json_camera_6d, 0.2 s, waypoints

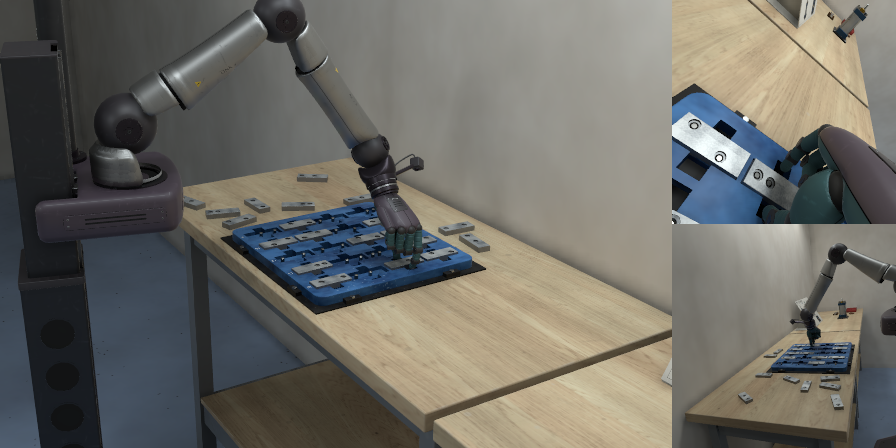R 142 72 1946, 0 93 36, 51 31 -80, 26, tips 15 19 124, 15 75 125, 7 43 66, -10 42 58, -21 36 60. Base. Camera 810, 0 -93 -37
{"arm": {"position": [0.142, 0.072, 1.946], "rotation": [0.859, -0.185, 0.477, 0.512, 0.314, -0.800], "gripper": 0.026, "thumb": [0.015, 0.019, 0.124], "index": [0.015, 0.075, 0.125], "middle": [0.007, 0.043, 0.066], "ring": [-0.010, 0.042, 0.058], "little": [-0.021, 0.036, 0.060]}, "base": [0.000, 0.000, 0.000]}

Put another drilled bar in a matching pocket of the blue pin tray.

{"arm": {"position": [0.152, 0.048, 1.946], "rotation": [0.811, -0.210, 0.546, 0.585, 0.296, -0.755], "gripper": 0.036, "thumb": [0.015, 0.011, 0.124], "index": [0.015, 0.081, 0.125], "middle": [0.006, 0.043, 0.072], "ring": [-0.010, 0.040, 0.064], "little": [-0.021, 0.038, 0.059]}, "base": [0.000, 0.000, 0.000]}
